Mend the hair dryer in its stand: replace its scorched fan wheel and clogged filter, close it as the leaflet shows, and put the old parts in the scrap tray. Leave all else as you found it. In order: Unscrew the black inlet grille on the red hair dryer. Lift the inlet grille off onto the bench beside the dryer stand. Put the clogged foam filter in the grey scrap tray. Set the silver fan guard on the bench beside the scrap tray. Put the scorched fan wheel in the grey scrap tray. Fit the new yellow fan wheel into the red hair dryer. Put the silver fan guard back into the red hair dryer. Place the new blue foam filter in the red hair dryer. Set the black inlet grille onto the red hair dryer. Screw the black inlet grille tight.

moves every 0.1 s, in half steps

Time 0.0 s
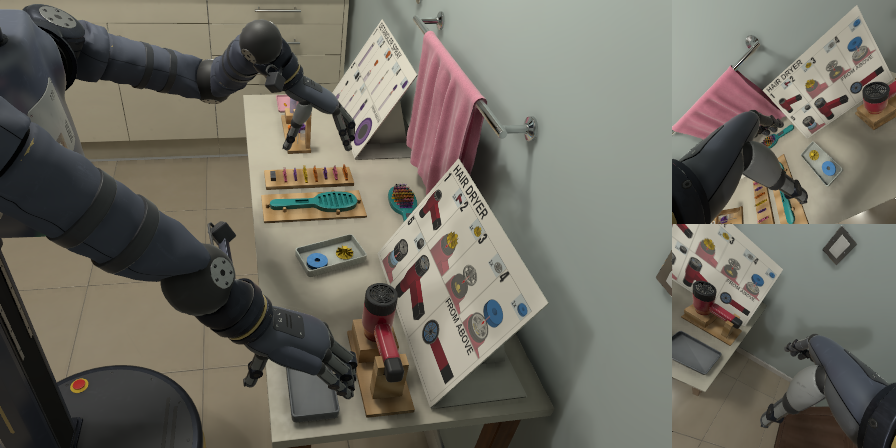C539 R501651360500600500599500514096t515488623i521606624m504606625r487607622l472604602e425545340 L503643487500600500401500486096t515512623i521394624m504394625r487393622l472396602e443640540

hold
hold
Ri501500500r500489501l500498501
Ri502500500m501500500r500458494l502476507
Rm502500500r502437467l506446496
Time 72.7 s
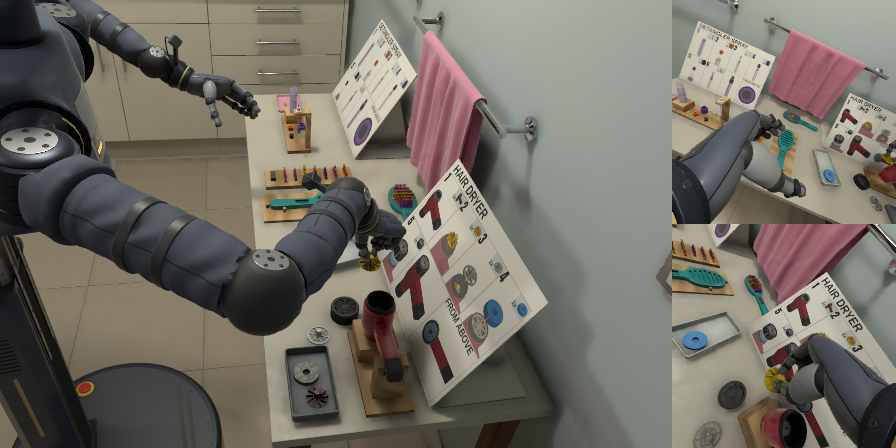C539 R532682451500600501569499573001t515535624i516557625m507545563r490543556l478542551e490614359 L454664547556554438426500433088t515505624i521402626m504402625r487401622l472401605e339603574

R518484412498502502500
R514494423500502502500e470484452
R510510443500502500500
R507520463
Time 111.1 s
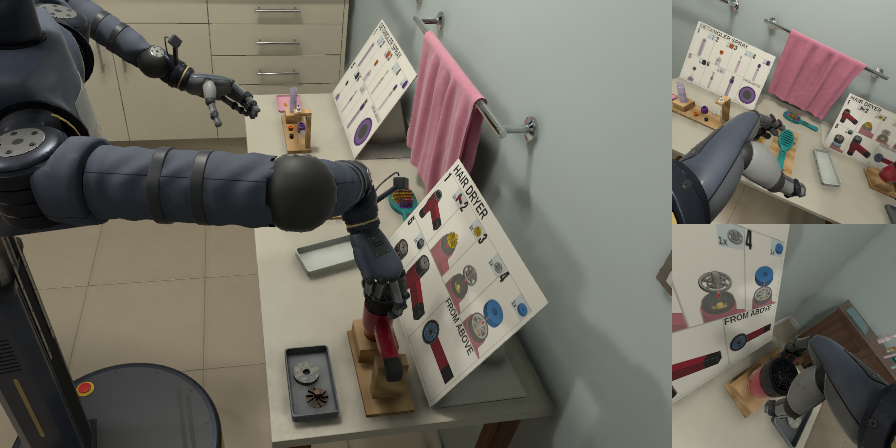C539 R536688432500600500563500422072t515503624i524590626m506590625r490540563l479539558e499600388 L454664547556554438426500433088t515505624i521402626m504402625r487401622l472401605e339603574

R500500500500400500500r500500502l500500502e486494418
R500498500502400500500r500500502e480500411
R500500498502402500500r500500502e473512404
R500500498502402498500r500500502e466514406
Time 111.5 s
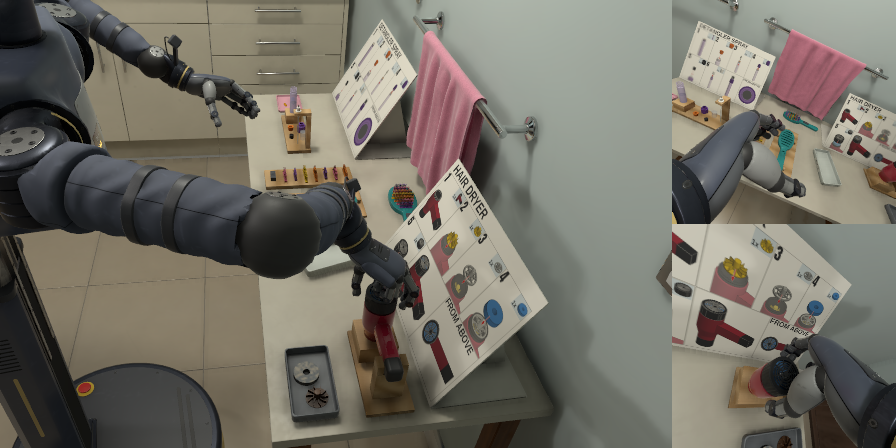C539 R536688432499600500599501488072t515504624i524590626m506590625r490540565l478540559e495601369 L454663547557554438426500433088t515505624i521402626m504402625r487401622l472401605e339603574

R502500498502402498500e464506416
R500500498500404500500e466508431
R500500498500408500500e474494453
R502500498502428500500e486482477
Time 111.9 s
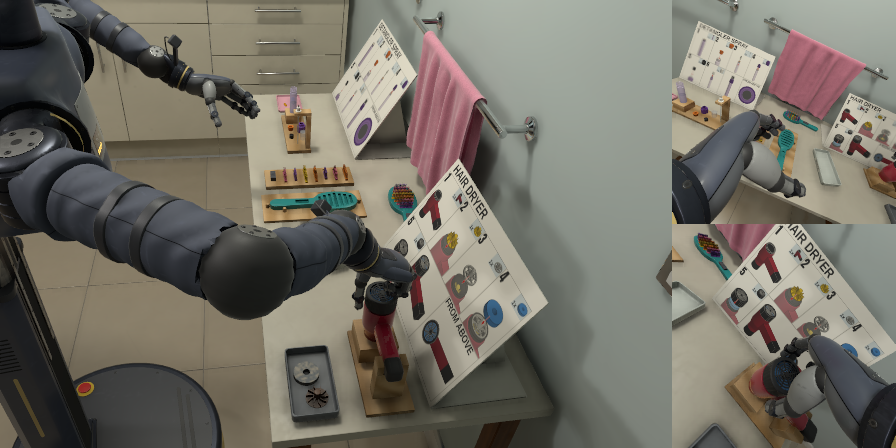C539 R535688432500600499587501550072t515504624i524590626m506590625r490540566l478540559e488601355 L454664547556554438426500433088t515505624i521402626m504402625r487401622l472401605e339602574

R504498499502454500500e496476497
R502500498502466500500e501476506
R502502498502468500500
R502500498500468500500
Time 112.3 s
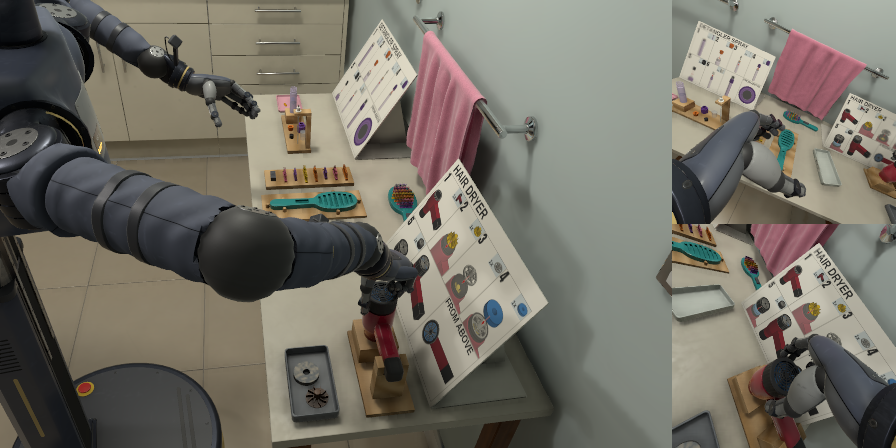C539 R535688432500600500565500576072t515504624i524590626m506590625r490540566l478540559e488596355 L454664547556554438426500433088t515505624i521402626m504402625r487401622l472401605e339603574

R502498498500470500500e504482513
R502498500500480500500e501498504
hold
hold
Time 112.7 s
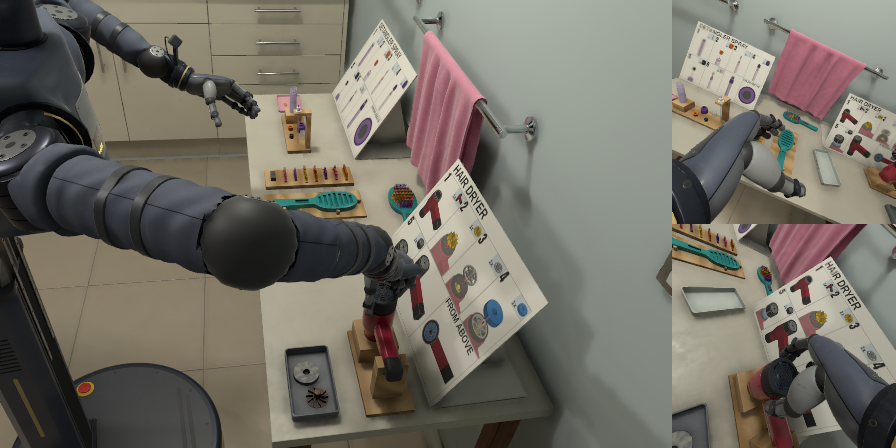C539 R536688432500600500555500583072t515504624i524590626m506590625r490540566l478540559e488593357 L454664547556554438426500433088t515505624i521402626m504402625r487401622l472401605e339603574

hold
R500500500500502500500t500503500i500497500m500497500
Rt500505500i500496500m500495500e499506496
Rt500505500i500496500m500495500
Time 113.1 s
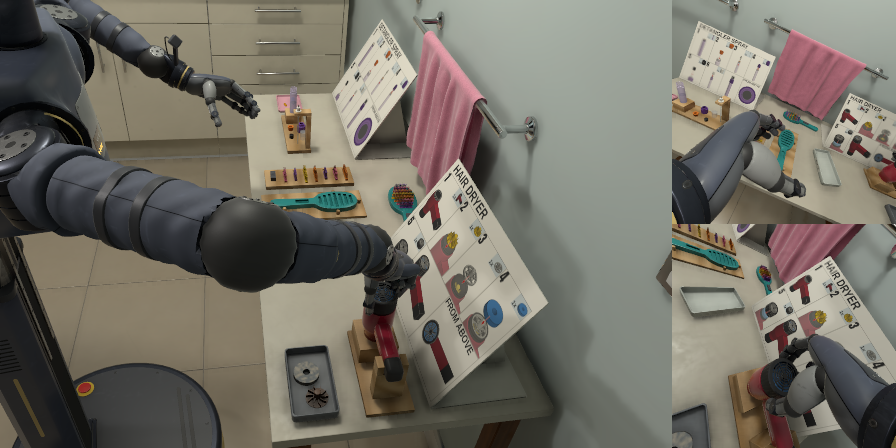C539 R536688432500600500556500583065t515507624i524587626m506586625r490540566l478540559e488594357 L454664547556554438426500433088t515505624i521402626m504402625r487401622l472401605e339603574

Rt500505500i500496500m500495500e496514489
Rt500504500i500495500m500495500
R498500500500502500500t500504500i500495500m500495500e497512491
R498500500500504500500t500504500i500495500m500499500e497512491
